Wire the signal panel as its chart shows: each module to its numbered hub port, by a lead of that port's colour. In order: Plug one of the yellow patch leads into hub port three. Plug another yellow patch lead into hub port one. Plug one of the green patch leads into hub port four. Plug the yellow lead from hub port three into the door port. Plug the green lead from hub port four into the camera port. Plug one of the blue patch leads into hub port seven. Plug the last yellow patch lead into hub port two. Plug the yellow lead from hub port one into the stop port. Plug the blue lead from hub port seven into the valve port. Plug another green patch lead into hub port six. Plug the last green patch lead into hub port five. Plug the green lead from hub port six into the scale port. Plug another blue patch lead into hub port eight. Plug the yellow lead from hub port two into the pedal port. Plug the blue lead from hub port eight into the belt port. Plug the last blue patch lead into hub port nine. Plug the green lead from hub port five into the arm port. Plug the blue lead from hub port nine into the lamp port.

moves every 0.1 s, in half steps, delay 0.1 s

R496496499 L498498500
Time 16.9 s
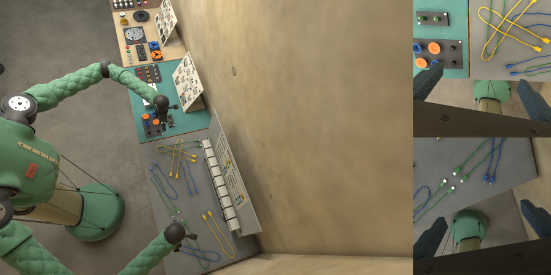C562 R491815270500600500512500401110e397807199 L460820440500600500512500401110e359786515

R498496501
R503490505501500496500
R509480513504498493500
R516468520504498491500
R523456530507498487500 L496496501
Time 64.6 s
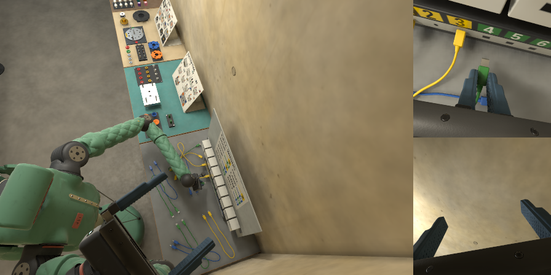C562 R501587268576500565560536429110e478708232 L530889360547587516531500405015e423840448

L524516510
L516502504
L504498499
hold
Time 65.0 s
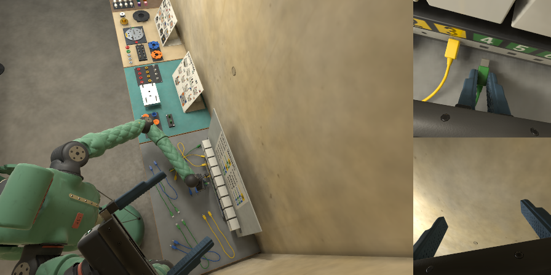C562 R500586268576500565560536429110e478708232 L535894361547587516531500405015e424842446

hold
L498496500
hold
L500496500
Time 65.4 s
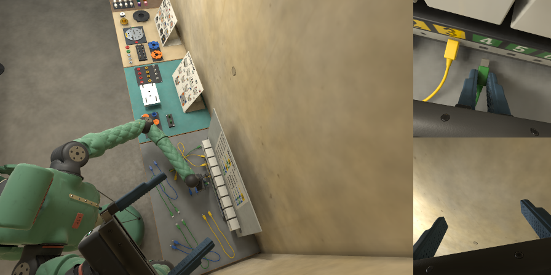C562 R500586268576500565560536429110e478708232 L536894361547587516531500405015e424842446

L500498500
hold
hold
hold
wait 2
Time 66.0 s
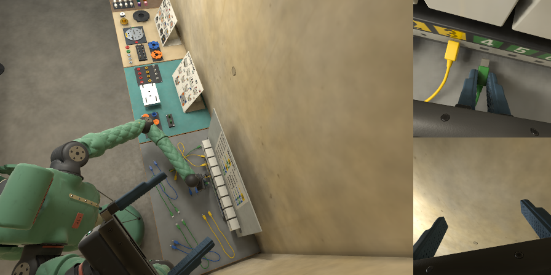C562 R500586268576500565560536429110e478708232 L536895362547587516531500405015e424842446

L505496505503500495500
L512496511504502491500
L514496512
L515496508501500496500
L516496504
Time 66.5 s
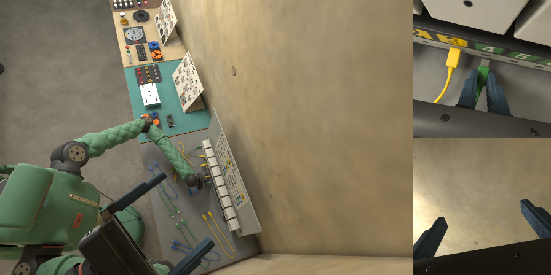C562 R500586268576500565560536429110e478708232 L538894364551584517530501405015e424842446

L517498504
L517496504e517496490
L519496505
hold
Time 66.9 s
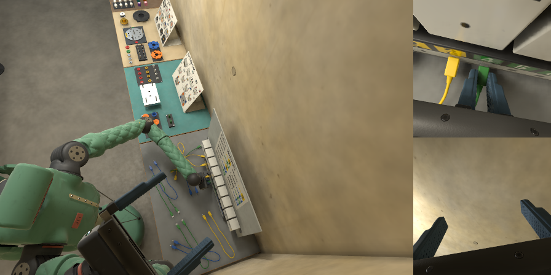C562 R500586268576500565560536429110e478708232 L541894365551584517531501405015e425841446

hold
L504498501
L500498500
L498498500
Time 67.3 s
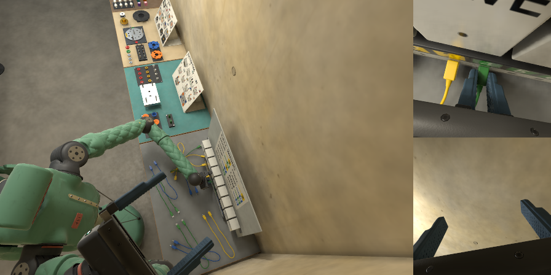C562 R500586268576500565560536429110e478708233 L542894365551585517531501405015e426841446

L497496497
hold
L497496497
hold
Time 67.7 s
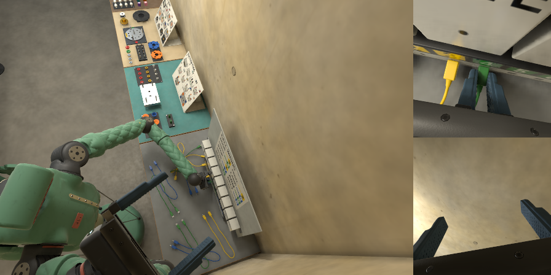C562 R501587268576500565560536429110e478708232 L542895365551584517531501405015e425841446

hold
L497496497500500500516
hold
hold
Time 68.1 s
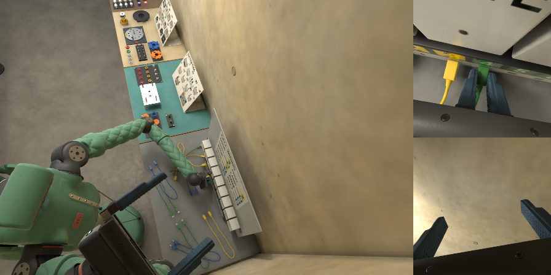C562 R500586268576500565560536429110e478708232 L542895365551584517531500405015e425841446

hold
L496494499
L488482497
L477466494
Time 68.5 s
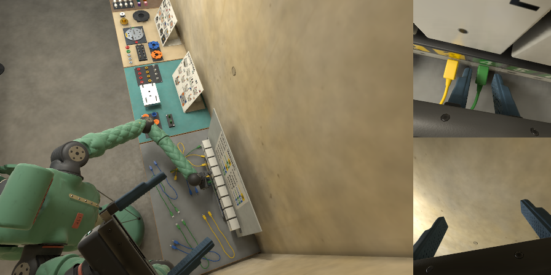C562 R500586268576500565560536429110e478708232 L542894365551584517531500405031e425841446

L465450500500502498500
L457444514500504498504
L455460551501508494500e460464554
L456484586502512492500e435452573
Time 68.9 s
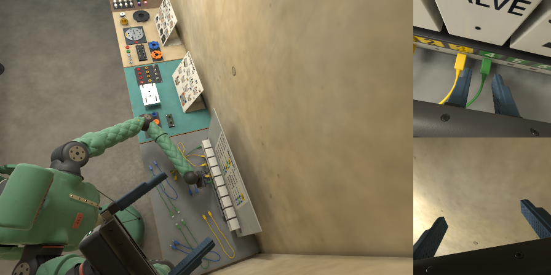C562 R500586268576500565560536429110e478708233 L535886366552584516529500404031e422838451

L457498607502514490500e422448576
L459498607502514490500e418444573
L458500605502514490500e417440568
L460498604502514490500e418432564
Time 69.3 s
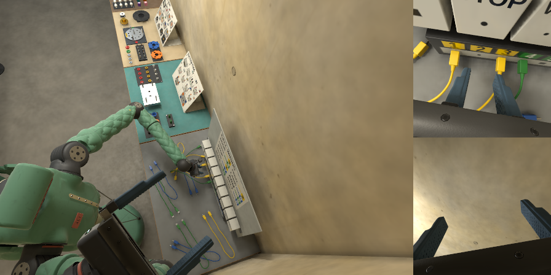C562 R500586268576500565560536429110e478708232 L526884386559580513521500402035e405826467

L457498607501514488500
L460500604500514490500
L480514582500512492500
L504526561501508494500
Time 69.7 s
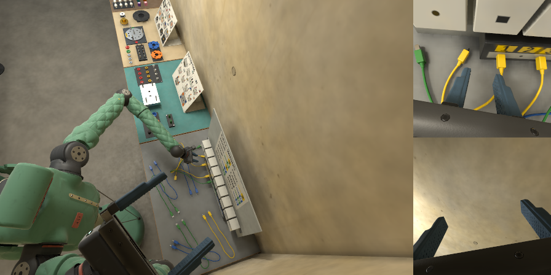C562 R500586268576500565560536429110e478708232 L518885407566575507510500401035e387811480

L521534530
L527528509
L517516498
hold
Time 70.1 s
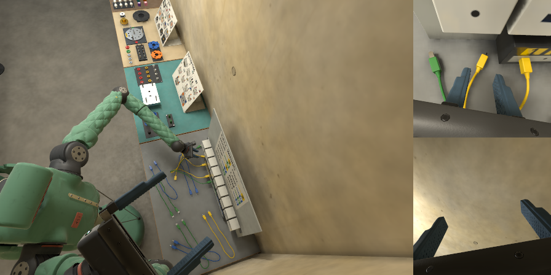C562 R500586268576500565560536429110e478708232 L521891416568573505507500400035e385810480

L497494497
hold
hold
hold
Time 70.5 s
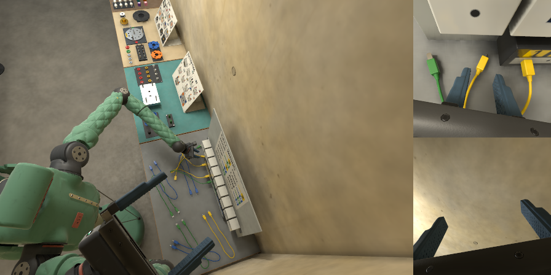C562 R500586268576500565560536429110e478708232 L522892416568573505507500400035e385811480

L499498496
hold
hold
hold
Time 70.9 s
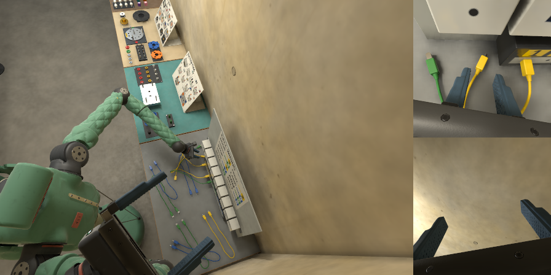C562 R500586268576500565560536429110e478708232 L522892416568573505507500400035e385811480

hold
L506508499
L518520500
L529530499498498500500
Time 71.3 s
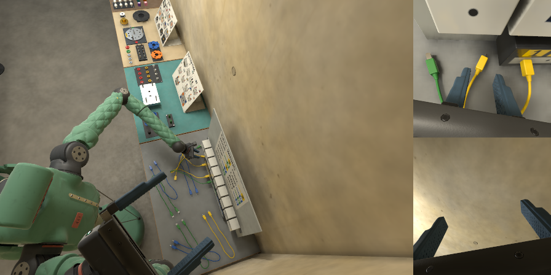C562 R500586268576500565560536429110e478708232 L522893416568573505507501400035e386812480

L533530502499496498500
L531530501e532530479
L520522501e527524482
L511508498500498500500
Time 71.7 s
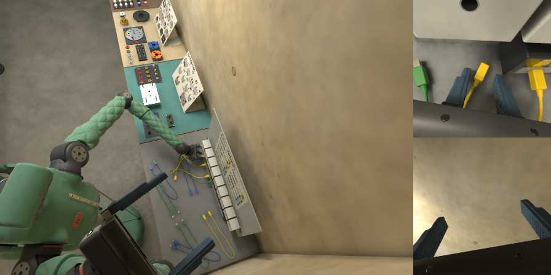C562 R501587268576500565560536429110e478708232 L529900416568573506509499400035e390818477

hold
hold
L498496500500500500465
hold
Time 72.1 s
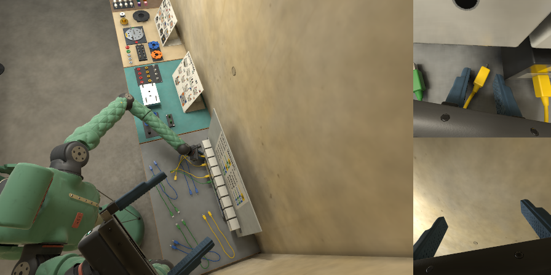C562 R500586268576500565560536429110e478708232 L531901416568573506510499400035e391819476

hold
hold
L495496497
L484486496
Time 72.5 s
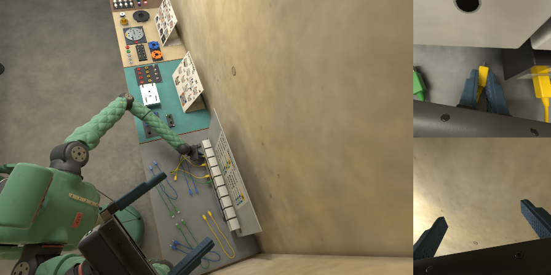C562 R500586268576500565560536429110e478708232 L531901417568573506510499400013e391819476

L472470495
L458448496
L444432494502498500500
L444424494502494500500
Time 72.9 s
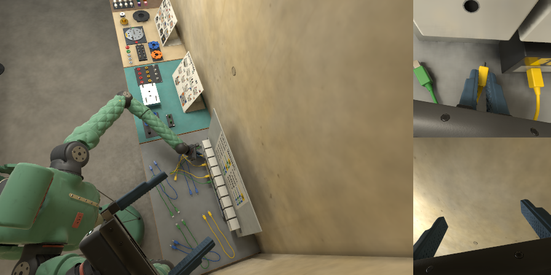C562 R500586268576500565560536429110e478708232 L526896416568573506510499400013e388815478

L450424494500490500500
L464440495500490500500
L479460495500492500500
L490478498
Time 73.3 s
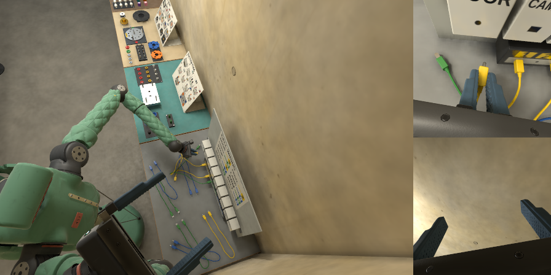C562 R500586268576500565560536429110e478708232 L516882415568573510515500401013e382806482

L496490499500498500500
hold
L497496497
hold
